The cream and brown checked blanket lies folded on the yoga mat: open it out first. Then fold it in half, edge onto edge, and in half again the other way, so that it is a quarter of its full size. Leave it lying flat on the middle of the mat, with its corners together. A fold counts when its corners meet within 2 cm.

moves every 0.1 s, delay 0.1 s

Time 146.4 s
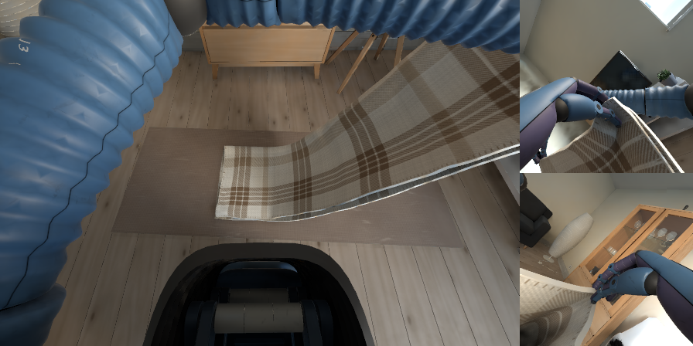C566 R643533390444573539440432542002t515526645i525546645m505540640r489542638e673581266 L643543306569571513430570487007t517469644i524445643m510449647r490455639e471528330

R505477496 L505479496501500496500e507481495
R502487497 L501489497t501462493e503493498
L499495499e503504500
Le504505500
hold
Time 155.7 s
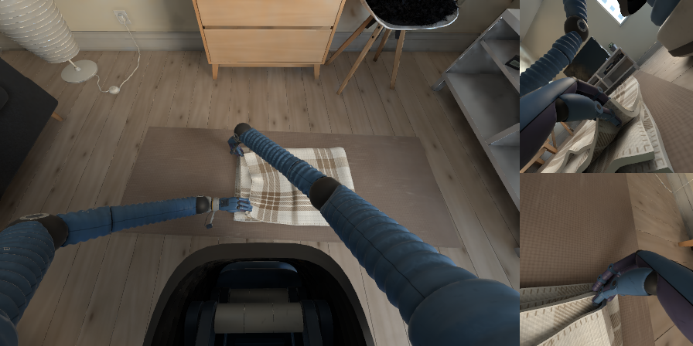C565 R474734386519597484428525564002t511525644i524544644m505540640r489542638e558640292 L489731303569572504428570496007t518469644i524445642m511449647r489457638e358626260

R497498502t504505501i499500498m501507502r500507501 L502497500t499475497i497511494m496511492r500494500
R497498502t504495500i500515499m501518502r500517501 L503496500t498499501i499497498m497495495r500487500
R497498502t504488500i500525500m500524502r500531502 L503496500t498515500i500488500m498486497r500474501
R498498501t501485499i500519500m500524500r500523500 L502496500t498520500i500488500m497486497r501478500
R498498501i499515500r501512498 L502495500t498520499i500489501m497488496r501483499
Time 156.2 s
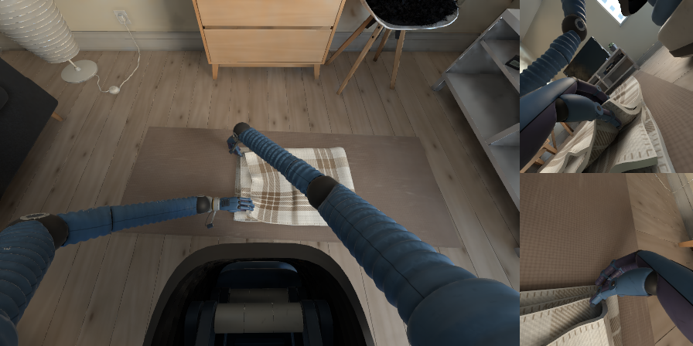C565 R473734387519597484427525564029t515517645i524562643m506560642r489565640e556639293 L490730303569572504428570496024t515476645i523437642m507438645r489439638e359626260

R498497502i499506499m500508500r500503498 L499495500t499509499i500496500m499494497
R498496503499500499500r500501499 L495496500t500501500i500501500m500499499r500499500
R498494503499499498500e491490510 L490496499i500502500
R497491503498498497500e491487513 L487496499t500498500
R497488505497498497500e489485514 L484496498t500496501i500502500r500502500
